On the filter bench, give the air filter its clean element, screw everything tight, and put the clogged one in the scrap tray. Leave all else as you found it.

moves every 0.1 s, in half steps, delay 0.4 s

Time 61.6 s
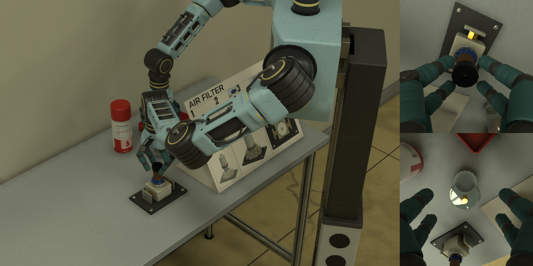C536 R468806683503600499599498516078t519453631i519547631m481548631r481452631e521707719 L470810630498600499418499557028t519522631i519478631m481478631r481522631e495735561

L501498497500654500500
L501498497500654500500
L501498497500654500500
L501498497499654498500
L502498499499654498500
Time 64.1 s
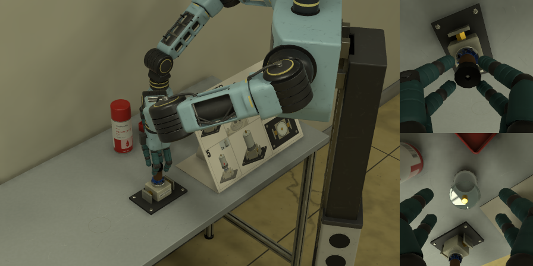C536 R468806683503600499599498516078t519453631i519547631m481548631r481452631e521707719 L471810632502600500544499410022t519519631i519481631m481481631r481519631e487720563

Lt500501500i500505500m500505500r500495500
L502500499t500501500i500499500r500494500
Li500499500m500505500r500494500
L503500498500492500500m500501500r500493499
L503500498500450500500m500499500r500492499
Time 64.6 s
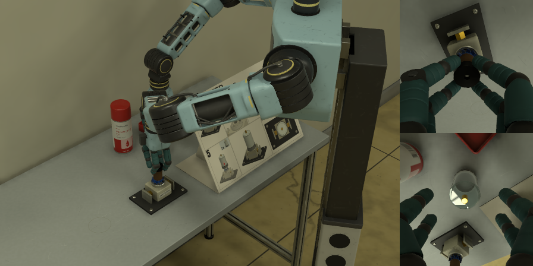C536 R468806683502600499599498516078t519453631i519547631m481548631r481452631e521707719 L471810632502600500545499411012t519514631i519486631m481486631r481514632e487720563

L503500498500404500500t500498499i500503499m500503499r500495498e507518496
L503500501500370500500t500495498i500509497m500509497r500492496
L504498502500354500500t500491497i500513495m500514495r500490495
L504498502501348502500t500491497i500515494m500514494r500488494
L504498502501344502500i500513495m500511495
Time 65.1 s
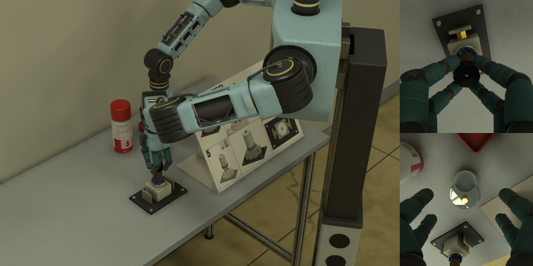C536 R468806683503600499599498516078t519453631i519547631m481548631r481452631e521707719 L470810631502600500564499423014t519516631i519485631m481487631r481509632e487721563

L504498502501344502500
L501496502501344502500
L501496502500346500500
L501496502500346500500
L501498502500346500500
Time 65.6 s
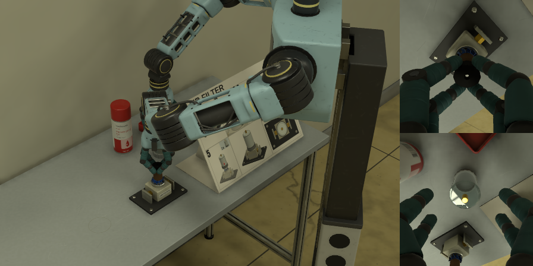C536 R468806683503600499599498516078t519453631i519547631m481548631r481452631e521707719 L470810631501600501598499519010t519514631i519487631m481492630r481508631e489725562

L498498501501344502500e519528500
L498498501501344502500
L498498501500344500500
L497498499500344500500
L497498499498344501500
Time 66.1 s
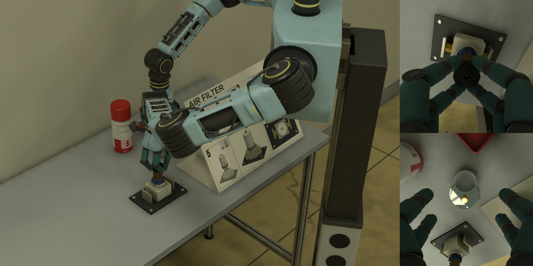C536 R468806683503600499599498516078t519453631i519547631m481548631r481452631e521707719 L470810630499600501529499596010t519514631i519487631m481492630r481508631e491729561

L499498498498346501500
L499498498498346501500
L501498497500346500500i500514494r500491496
L501498497500344500500
L500498496500344500500
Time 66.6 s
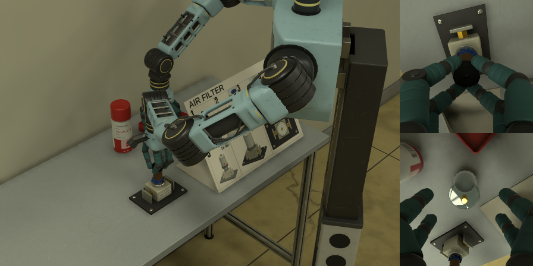C536 R468806683503600499599498516078t519453631i519547631m481548631r481452631e521707719 L471810630499600499428500569010t519513630i519487631m481492630r481507631e495735561

L502496496500346500500
L502496496500346500500e530532507
L502496496501346502500
L502496496500346500500
L502496496498354501500
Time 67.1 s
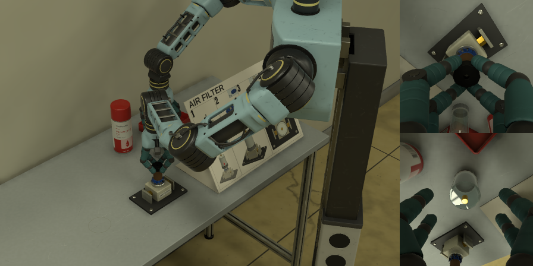C536 R468806683503600499599498516078t519453631i519547631m481548631r481452631e521707719 L471810631500600498406500466010t519513631i519487631m481492630r481507631e500740561

L502498496500394500500
hold
hold
hold
hold
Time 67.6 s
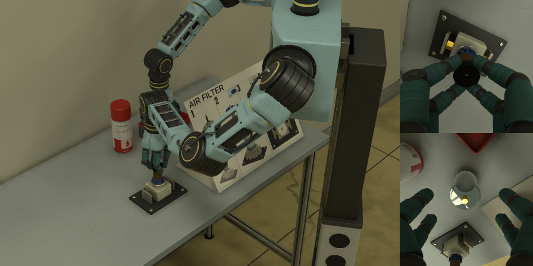C536 R468806683503600499599498516078t519453631i519547631m481548631r481452631e521707719 L471810631502600499480499402010t519513631i519487631m481492630r481507631e506746563

hold
Lt500496498i500507497m500504498r500496498
Lt500499500i500499500m500499500r500499500
L503496498t500502500i500498500m500498500r500502500
L503496498500508500500t500504500i500496500m500496500r500504500
L504496500500550500500t500510500i500492500m500488500r500514500
L504496500500596500500t499511500i500491499m500485500r500516500
L503498498500632500500t499505500i500494499m500485500r500516499
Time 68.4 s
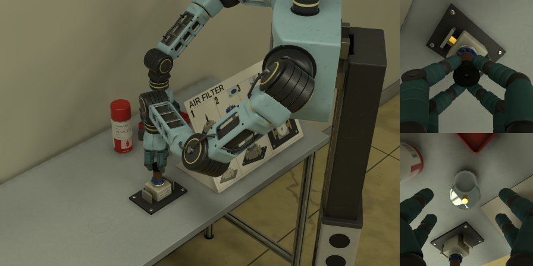C536 R468806683503600499599498516078t519453631i519547631m481548631r481452631e521707719 L471810631502600499490499401013t519514631i519485631m481491630r481508631e507746563

L502498496500646500500i500498500m500494501r500507500
L500500496500652500500t500498500m500499500r500501500
L501500497500652500500m500502501r500497501
L501498497500654500500i500501500
L502498496500654500500
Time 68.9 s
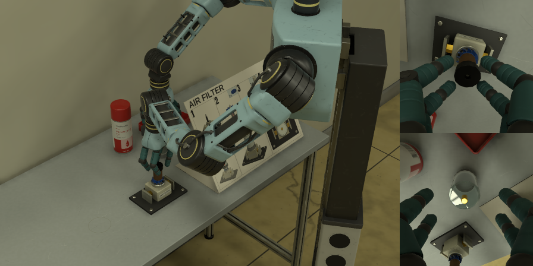C536 R468806683502600499599498516078t519453631i519547631m481548631r481452631e521707719 L471810631501600498432499426030t519524631i519477631m481476630r481525630e503743562

L502498496500654500500r500499500
L503498498500654500500
L503498498502652499500
L501498497500652500500e485478502
L501498497500654500500
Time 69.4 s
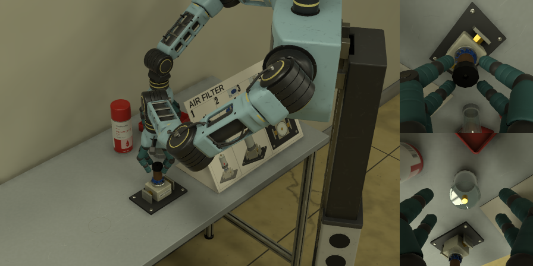C536 R468806683503600499599498516078t519453631i519547631m481548631r481452631e521707719 L471810630499600498404499527028t519522631i519478631m481478631r481522631e497737560

L501500497500654500500
L502500499500654500500
L501500497500654500500
L502498499500654500500
L501498497500654500500
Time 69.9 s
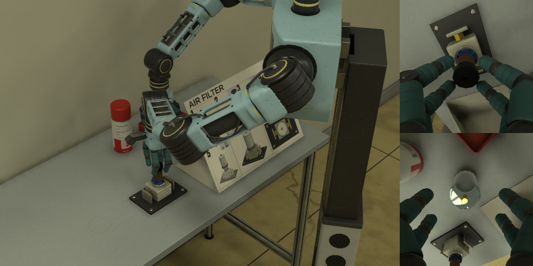C536 R468806683503600499599498516078t519453631i519547631m481548631r481452631e521707719 L470810630498600500480499598028t519522631i519478631m481478631r481522631e493732561

L502498499500654500500
L502498499500652500500
L502498499499652498500
L503498498499654498500
L502498496499654498500
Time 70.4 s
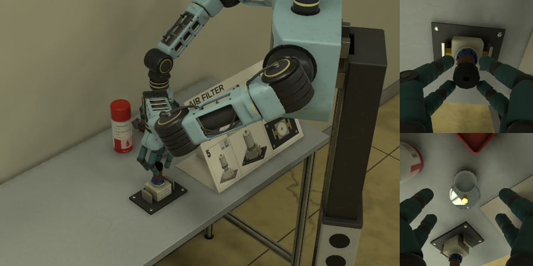C536 R468806683503600499599498516078t519453631i519547631m481548631r481452631e521707719 L469810631499600501578500562028t519522631i519478631m481478631r481522631e490727561

L502498496500654500500
L502498499502654499500
L502498499500646500500
L502498499500604500500
L501498497500558500500
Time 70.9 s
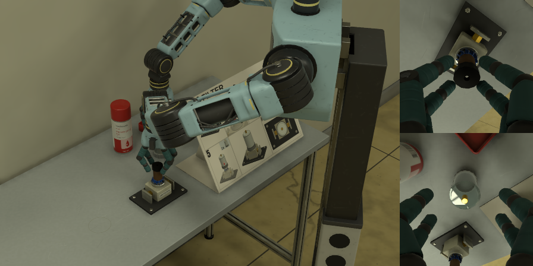C536 R468806683503600499599498516078t519453631i519547631m481548631r481452631e521707719 L470810632501600501591499459028t519522631i519478631m481478631r481522631e488722563

hold
hold
hold
hold
L503500498t500496500i500505500m500506500r500495500
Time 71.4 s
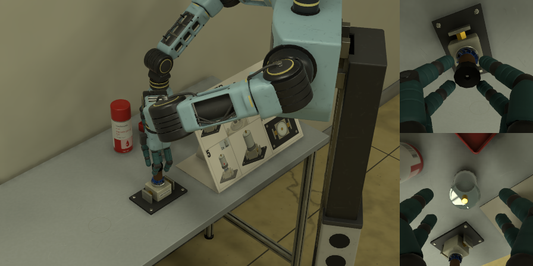C536 R468806683503600499599498516078t519453631i519547631m481548631r481452631e521707719 L471810632501600500545499411028t519522631i519478631m481478631r481522631e487720563

hold
Lt500496500i500505500m500506500r500495500
Lt500496500i500505500m500506500r500495500
L502500496500498500500t500496500i500505500m500506500r500495500
Lt500496500i500505500m500506500r500495500
Lt500496501i500505500m500506500r500495500
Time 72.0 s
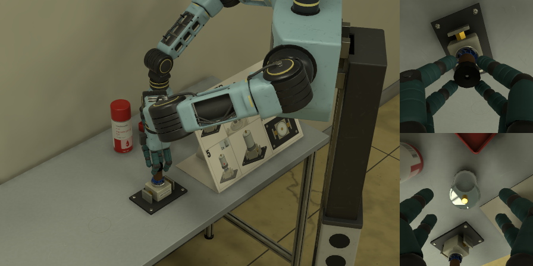C536 R468806683503600499599498516078t519453631i519547631m481548631r481452631e521707719 L471810632501600500544499410020t519519631i519482631m481483631r481518631e487720563

Lt500496500i500505500m500501499r500499500
Lt500499499i500503498m500505497r500496498
L502500499500492500500t500496497i500508496m500511495r500491496
L502500499500450500500t500496497i500509495m500512495r500489495e506514498
L502498499500404500500m500511496r500491496
L503498498500368500500i500507498
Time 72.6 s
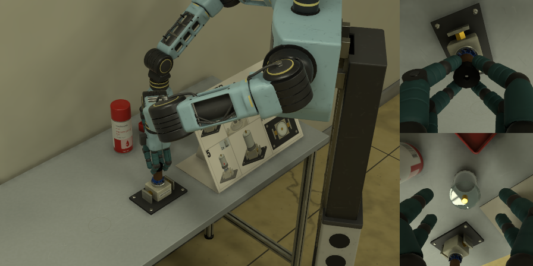C536 R468806683503600499599498516078t519453631i519547631m481548631r481452631e521707719 L471810632502600500545499411011t519514632i519487632m481487632r481514632e487720563

L503498498500354500500t500495499i500508497m500510496r500490496
L503496498500348500500i500509497m500511496r500489496
L503498498500348500500t500494498i500510496m500512495r500488495
L503496498501346502500
L503498498501346502500
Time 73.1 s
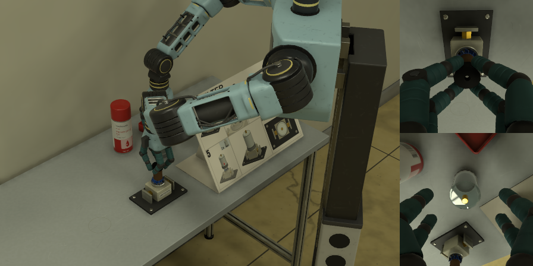C536 R468806683503600499599498516078t519453631i519547631m481548631r481452631e521707719 L470810632502600500584499446008t519513630i519489630m481490631r481512630e488723563

L503498498501346502500t499495498
L502498499500346500500
L502498499500346500500
L502496499500346500500
L502496499500346500500e518528498
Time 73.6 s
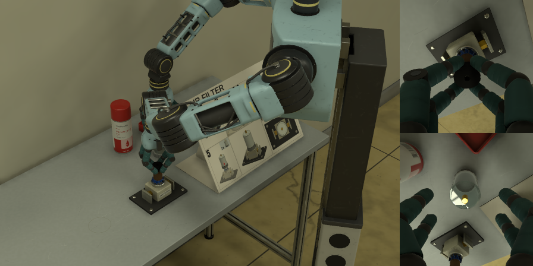C536 R468806683503600499599498516078t519453631i519547631m481548631r481452631e521707719 L469810631500600502587499550006t519512630i519490630m481490631r481511630e490726561

L503496501500346500500
L503496501498346501500
L500496500498346501500
L500496500498346501500
L500496500501346502500
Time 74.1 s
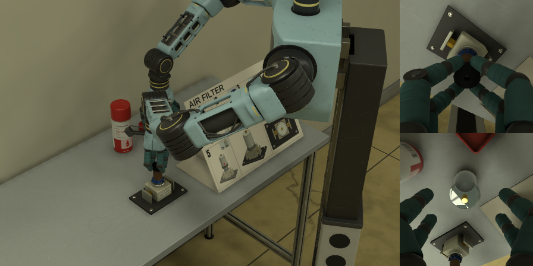C536 R468806683503600499599498516078t519453631i519547631m481548631r481452631e521707719 L470810630499600501495499600006t519512630i519490630m481490631r481511630e493732560

L502496499501346502500
L502496499501346502500
L502496499500346500500
L502496499500346500500
L502496499500346500500
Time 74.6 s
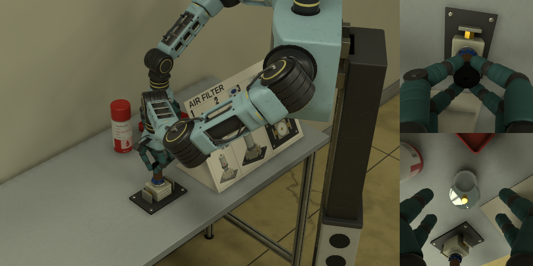C536 R468806683503600499599498516078t519453631i519547631m481548631r481452631e521707719 L471810630499600499409499541006t519512630i519489630m481490631r481511630e497737560

L502496499500346500500e530530514
L502496499500346500500
L502498499500354500500
L501498497500396500500
L502498496500442500500
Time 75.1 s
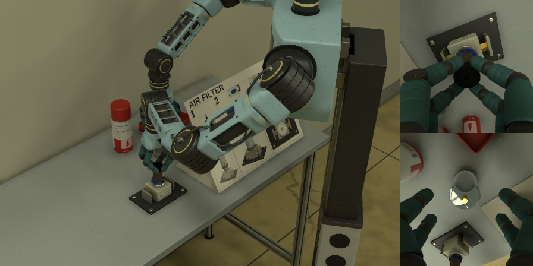C536 R468806683503600499599498516078t519453631i519547631m481548631r481452631e521707719 L471810631500600499422499437006t519512630i519490630m481490631r481511630e502742561

hold
Lt500498499i500506497m500508496r500493497
hold
hold
Lt499499500i500505498m500506498r500494498
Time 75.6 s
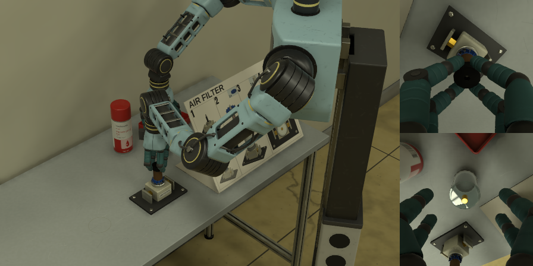C536 R468806683503600499599498516078t519453631i519547631m481548631r481452631e521707719 L471810631502600499489499401006t519512630i519490630m481490631r481511630e506746563

L502496499t499503500i500498499m500499499r500501499
Lt499508501i500491500m500491500r500508500
L503496498500510500500t499509501i500489501m500488500r500510500
L503498498500550500500t500509502i500489502m500488501r500511501
L502500496500596500500t500505501i500494501r500507501
L501500497500630500500t500501500m500497500r500503500
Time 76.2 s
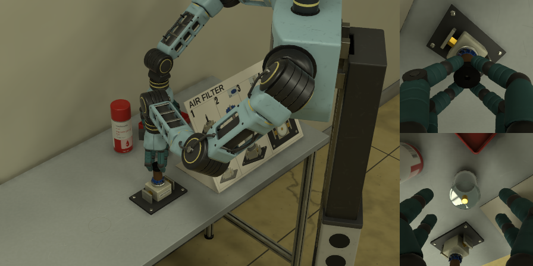C536 R468806683503600499599498516078t519453631i519547631m481548631r481452631e521707719 L471810631502600499490499401011t519515630i519487630m481488630r481513630e506746563

L501498497500646500500
L501498497500652500500m500501500r500499500
L502498499500654500500i500501500
L502498499500654500500
L502498496500654500500
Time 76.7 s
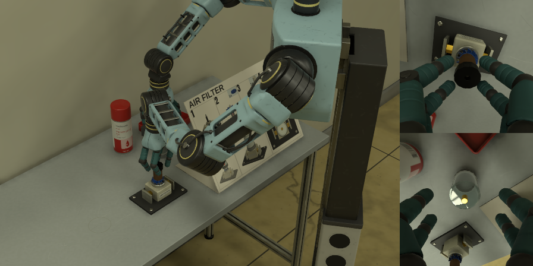C536 R468806683503600499599498516078t519453631i519547631m481548631r481452631e521707719 L471810631501600498433499426029t518522631i519478631m481477631r481523631e502742562

L502498496500652500500
L502498496500654500500
L501498497500654500500
L501498497500654500500e485478502
L501498497500652500500
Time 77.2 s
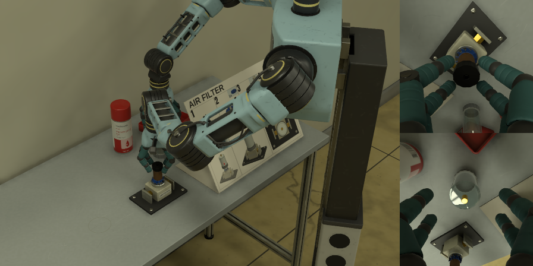C536 R468806683503600499599498516078t519453631i519547631m481548631r481452631e521707719 L471810630498600499404499527027t518522631i519478631m481478631r481522631e497736561

L502498496500652500500
L502498496500654500500
L501498497500654500500
L501498497499654498500
L502498499499654498500
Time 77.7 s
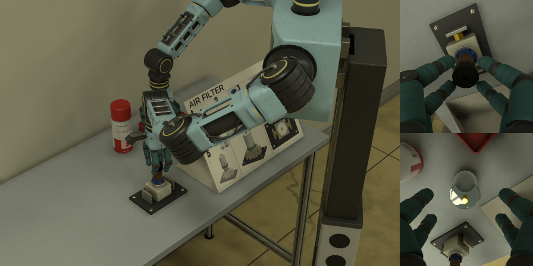C536 R468806683503600499599498516078t519453631i519547631m481548631r481452631e521707719 L470810630498600500480499598027t518522631i519478631m481478631r481522631e493731561

L502498499499654498500
L503500498502654499500
L501498497502654499500
L501498497502654499500
L501498497500652500500
